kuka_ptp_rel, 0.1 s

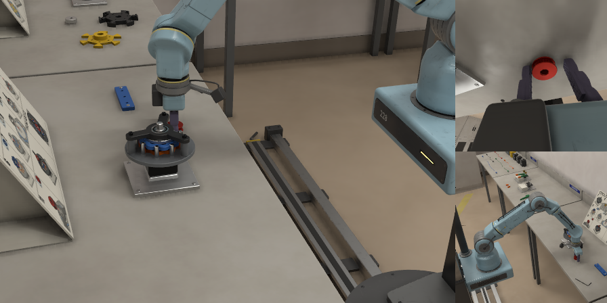R joints 10 55 -5 90 -5 42 -16, 616 -128 14, -1 0 -100, -21 -98 0, 48. Torso joints 532. Base. Camera 921 1213 743, -26 -83 -49, -96 29 2

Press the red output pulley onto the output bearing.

PTP_REL {A1 0.10, A2 0.08, A3 0.03, A4 -0.03, A5 0.01, A6 -0.07, A7 -0.06}
